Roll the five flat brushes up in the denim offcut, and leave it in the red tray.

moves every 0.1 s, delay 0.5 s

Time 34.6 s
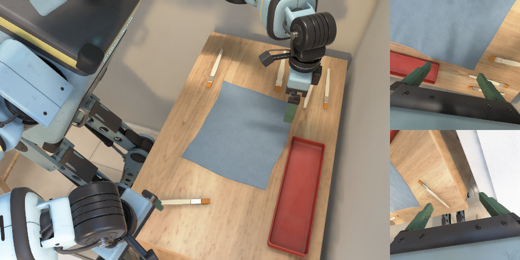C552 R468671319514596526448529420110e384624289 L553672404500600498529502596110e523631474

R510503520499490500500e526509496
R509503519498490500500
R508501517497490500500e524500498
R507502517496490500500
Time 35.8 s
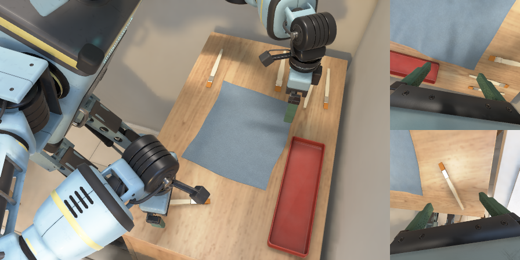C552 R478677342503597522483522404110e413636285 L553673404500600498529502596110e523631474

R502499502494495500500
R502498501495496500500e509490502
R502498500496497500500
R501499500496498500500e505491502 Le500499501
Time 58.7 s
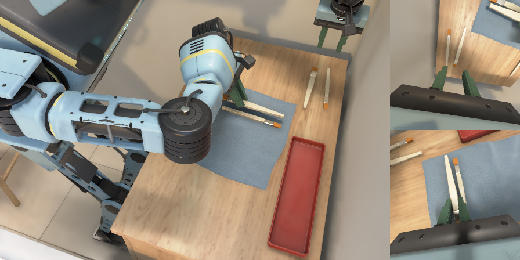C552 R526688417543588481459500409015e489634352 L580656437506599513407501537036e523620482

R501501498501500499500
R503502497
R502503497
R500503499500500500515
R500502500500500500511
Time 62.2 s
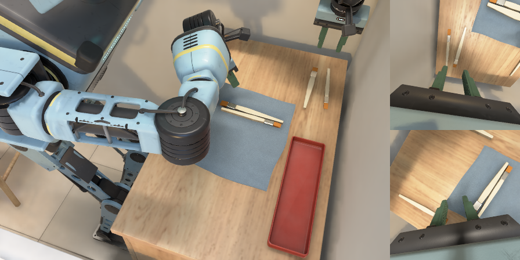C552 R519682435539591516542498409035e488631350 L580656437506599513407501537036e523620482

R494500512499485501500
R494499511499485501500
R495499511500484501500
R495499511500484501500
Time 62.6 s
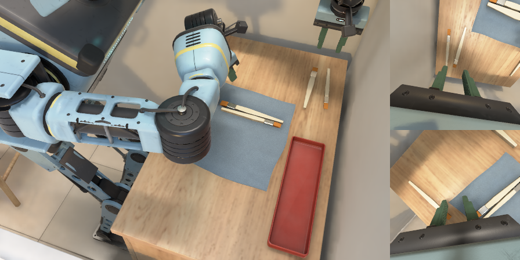C552 R516681440533591525562499421035e488630350 L580656437506599513407501537036e523621482

R495499512499485501500
R494499513499485501500e501499509
R494499513500485501500
R494500512500486501500
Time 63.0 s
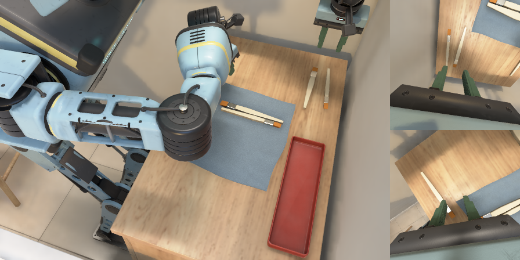C552 R513681446525592530578499437039e489631352 L580656437506599513407501537036e523620482

R494505511500489501500
R494508511500493500500
R495511510500497500500
R496510508
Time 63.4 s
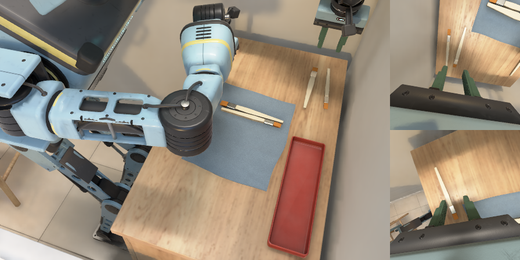C552 R511680451516592534591500458039e489632355 L580656437506599513407501537036e523620482

R498506504500500500500
hold
hold
hold
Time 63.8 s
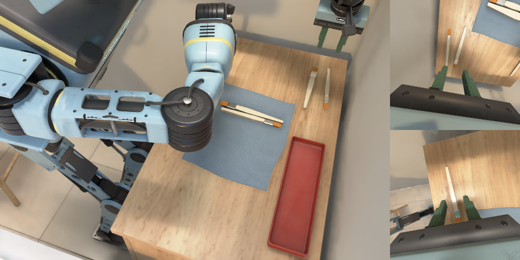C552 R508683456510593536596501471039e490634359 L580656437506599513407501537036e523620482

R500502500
R500505500
R501510500
R501514500
R500512500
R499507500
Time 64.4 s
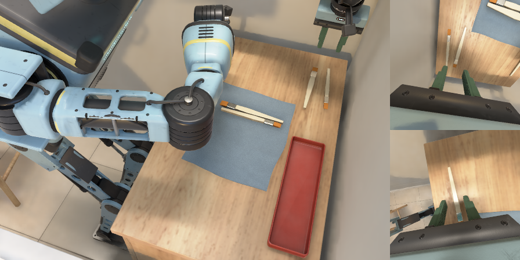C552 R507685457510593536596501471039e490636361 L580656437506599513407501537036e523620482

hold
R500501499
hold
hold
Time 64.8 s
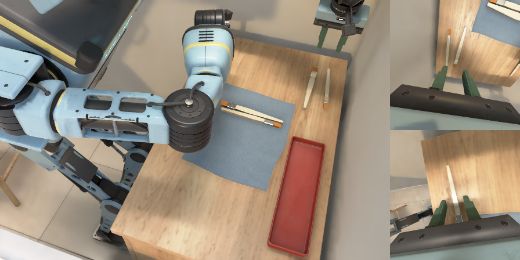C552 R508689457510593536596501471039e490638361 L580656437506599513407501537036e523620482

hold
R500501500499499501500
R500502500
R500503501
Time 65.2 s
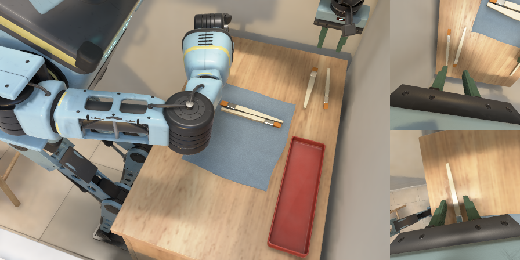C552 R507691457510593536596501471039e490639361 L580656437506599513407501537036e523620482

R500503500
R500502500
R500502500
R500502500
R500502500
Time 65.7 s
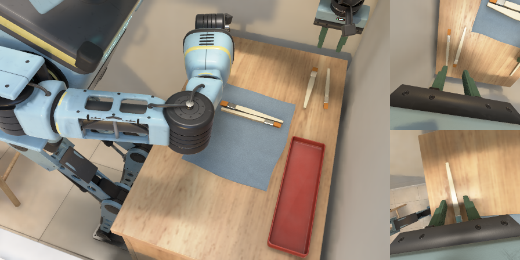C552 R507692457509593536596501472039e490639361 L580656437506599513407501537036e523620482

R500502500
R500502500
R500500500
hold
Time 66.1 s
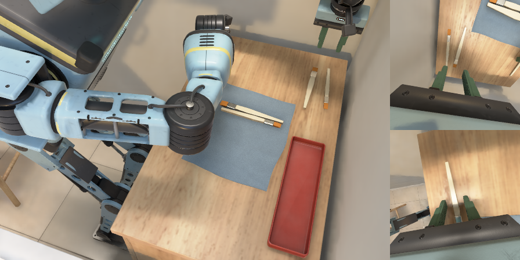C552 R507693457509593536596501472039e490640361 L580656437506599513407501537036e523620482

hold
hold
hold
hold
R500500500500500500460
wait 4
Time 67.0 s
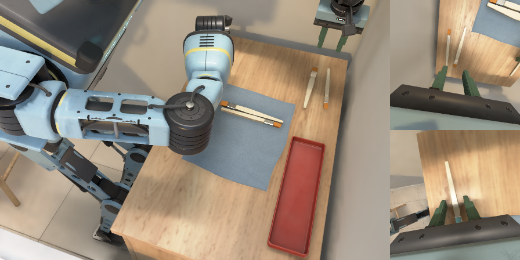C552 R507693457509593536596501472039e490640361 L580656437506599513407501537036e523620482

hold
R500494500
R500487500
R501480500500501500500
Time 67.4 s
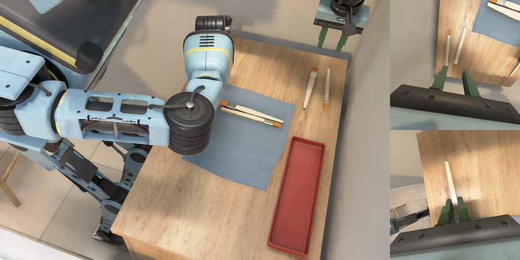C552 R507693457509593536596501472014e490640361 L580656437506599513407501537036e523620482

R502477499500503500500
R503481495500506500500
R504489491500510500500
R505495488500514500500
R506499487500515500500
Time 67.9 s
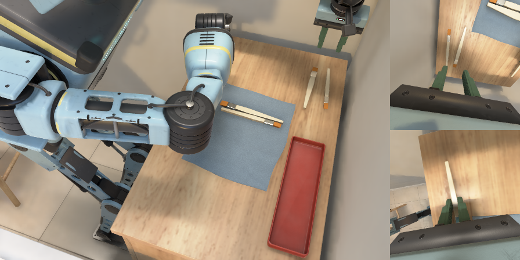C552 R507690457509593536596501472014e490639361 L580656437506599513407501537036e523620482

R506500486500515500500
R506500486500516500500e499493491
R506500485500516500500
R506500486500515500500
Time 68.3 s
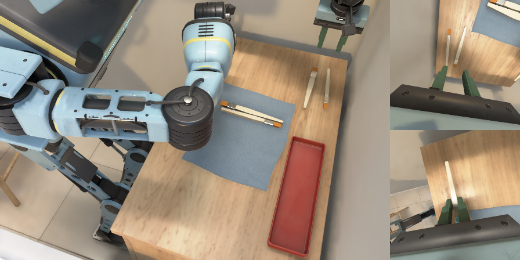C552 R509683455512593535593501463014e490634360 L580656437506599513407501537036e523620482

R507499486499515500500
R507500486499516500500
R508500487500516499500
R508501486500515500500
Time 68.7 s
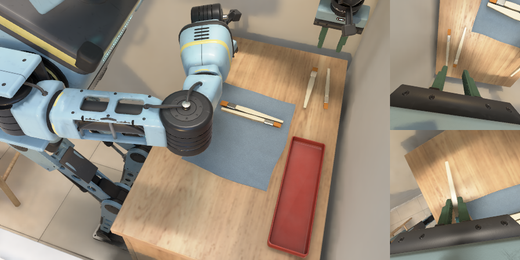C552 R512682449520593531582501443014e489633356 L580656437506599513407501537036e523620482

R507501485500515500500
R506500485500516500500
R505500486500516500500
R505499487500515500500
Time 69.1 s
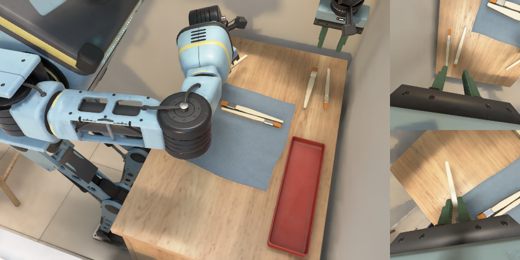C552 R514682443527593525566501425014e489631353 L580656437506599513407501537036e523620482

R506499486499515500500e499495498
R506498486499516500500
R506499486500516500500
R506501485500515500500
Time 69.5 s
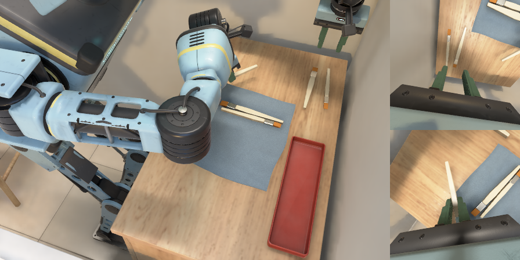C552 R518682437532593518547501411014e488631350 L580656437506599513407501537036e523620482

R506501484500515500500
R505501484500516500500
R506500485500516500500
R506499485500515500500e499496497
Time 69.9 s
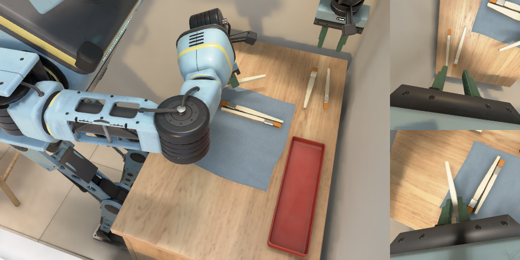C552 R520682431536593509524500403014e488629349 L580656437506599513407501537036e523619482

R506499485500515500500
R505499485500515500500
R504500486500515500500
R504502486500514500500
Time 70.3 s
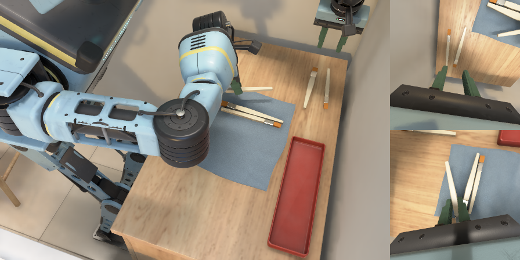C552 R523682424537593501501501400014e488630348 L580656437506599513407501537036e523620482

R504509487499510500500
R504516489499506500500
R504517492
R503514494
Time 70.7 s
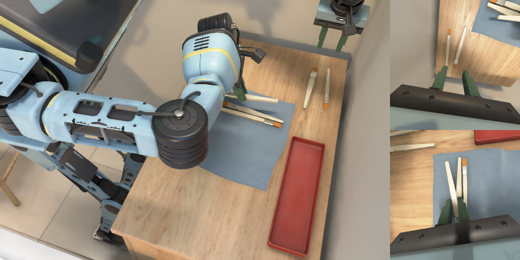C552 R526682417536593493478501402014e487629346 L580656437506599513407501537036e523620482

R501508496
hold
hold
hold
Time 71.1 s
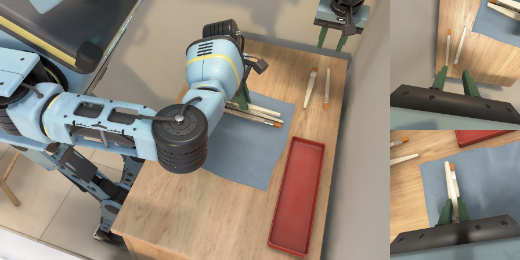C552 R527685412534593486463500407014e487632345 L580656437506599513407501537036e523620482

R502501501501500499500
R503502501
R502502500
R501501500500500500514
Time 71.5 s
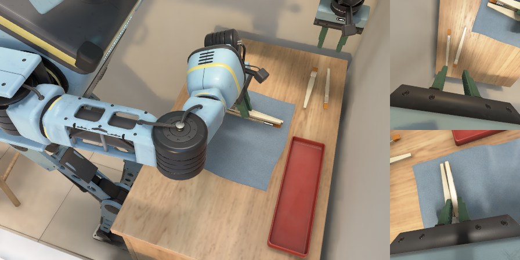C552 R528689410534593486462500407014e487634344 L580656437506599513407501537036e523620482

R501501500500500500510
hold
hold
hold
hold
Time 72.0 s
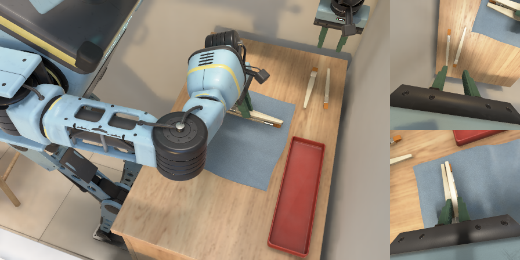C552 R529690410535593487462501407014e487634344 L580656437506599513407501537036e523620482

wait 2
R500494500e500493500 L500503500
R500488500 L500507500
R499482499 L499511501501500500500
R497480497500500501503 L499515501
R490481491501500502500 L499518501501500499500
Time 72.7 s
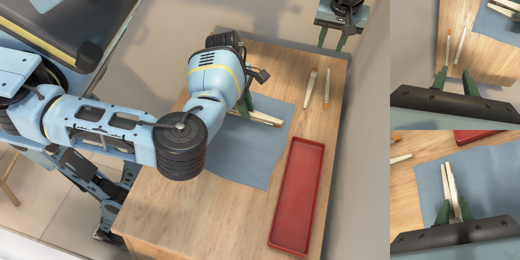C552 R529690410535593487462501407024e487634344 L580656437506599513407501537036e523620482

R481485485502500504504 L498520501501500499500
R475491479502500505500 L498522501501500499500
R472497476501501505503e487497471 L499522500502500500500
R471499476502501505500 L498522500502500500500
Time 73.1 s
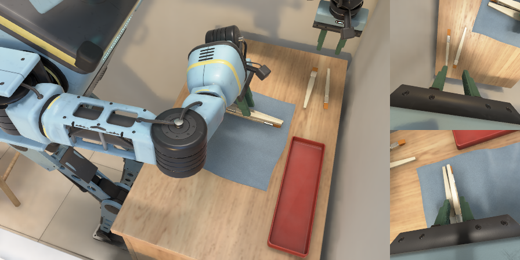C552 R529686410535593487462501407024e487631344 L579659437506599514407501537036e523621483

R471499476502500506504 L497521500501501499500
R470499475502500506500 L497521502501500499500
R470498476502501506500 L498519502501500499500
R474497479501501505500 L498517501
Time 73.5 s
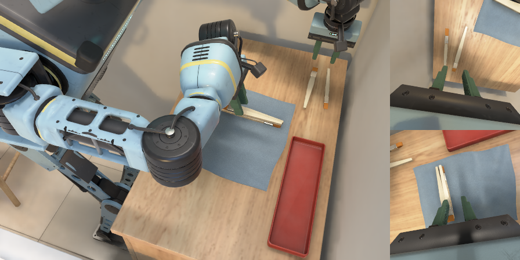C552 R522679404531595489463502407029e484629336 L579667437508599515407501537036e524626485

R478497482501500504503 L499516501501500500500
R483498486501500504500 L499512501
R488499490e491497490 L499508501
R494499495 L500504501
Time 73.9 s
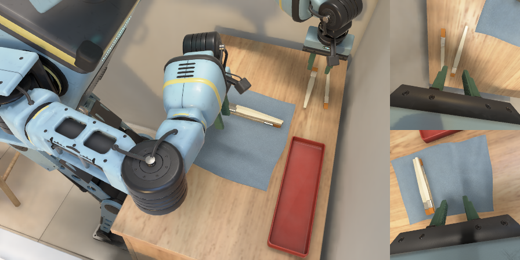C552 R509678393523597492462501408036e477629323 L578677438508598518407501537036e524630487

hold
hold
hold
hold
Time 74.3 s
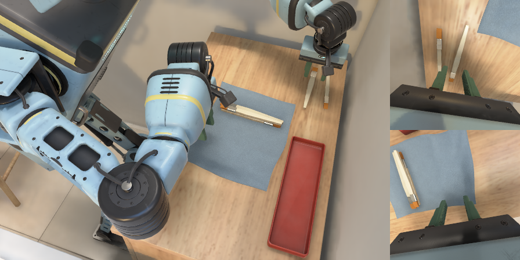C552 R499677385517598494461501408039e470630314 L577684438509598519407501538036e524633488

L499503499
L498507499501500500503
L498514499
L499518499500501500496
L499516500
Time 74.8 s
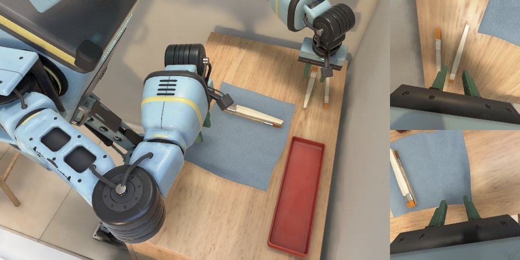C552 R498677384516598494461500408039e469629313 L577685438509598519407501538036e524634488

L500509500
hold
hold
hold
